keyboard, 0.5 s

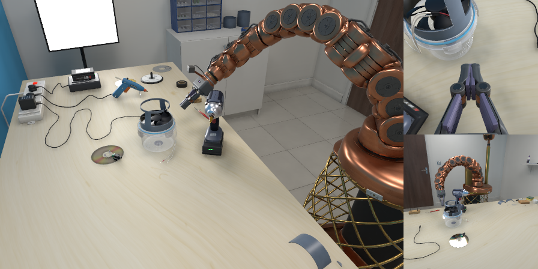R -69 557 1060, -71 63 -31, -41 0 91, 0. Camera 674, 0 55 83, 100 -1 0

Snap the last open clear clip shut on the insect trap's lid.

> a6 r58 w34 k1 z61
